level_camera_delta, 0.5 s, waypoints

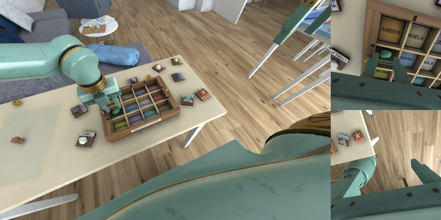R 337 144 312, 0 100 0, 92 0 40, 110. L -206 367 227, 0 100 0, 91 0 41, 34. Base. Camera 1229, 0 86 50, 100 0 0

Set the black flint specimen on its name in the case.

R500500500 L426453502500405500517 B500500500
